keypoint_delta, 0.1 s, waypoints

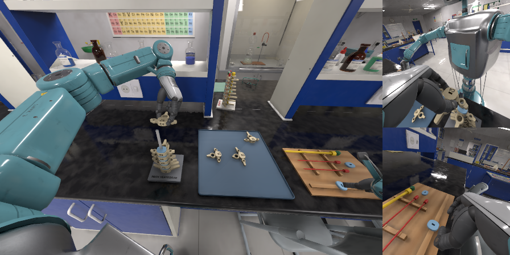R 594 457 218, 5 90 44, 99 0 -11, 23, tips 17 21 106, 17 74 108, 6 44 75. L -91 251 347, -32 87 -39, -77 0 64, 19, tips 15 -23 125, 16 -70 125, 6 -45 63. Base. Head 23 40. Camera 527, 0 64 77, 100 0 0

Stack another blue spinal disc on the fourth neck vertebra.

R499517501499500501508500497i500500501m500500500 L500499499511500491489500510t501489498i501510498m500501500 B500500500 E499501
